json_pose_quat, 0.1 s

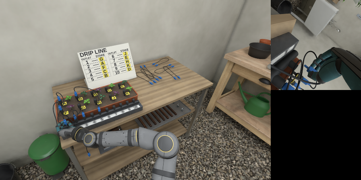R 600 206 949, 99 4 -14, -3 100 1, 8, tips 13 29 104, 18 49 105, 3 50 104. Base. Camera 31 66 1544, 71 -32 -63, -40 -91 0
{"arm": {"position": [0.600, 0.206, 0.949], "rotation": [0.655, -0.008, 0.756, 0.016], "gripper": 0.008, "thumb": [0.013, 0.029, 0.104], "index": [0.018, 0.049, 0.105], "middle": [0.003, 0.050, 0.104]}, "base": [0.000, 0.000, 0.000]}

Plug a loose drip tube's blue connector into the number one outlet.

{"arm": {"position": [0.614, 0.204, 0.943], "gripper": 0.000, "thumb": [0.015, 0.043, 0.099], "index": [0.017, 0.039, 0.101], "middle": [0.003, 0.044, 0.102]}}
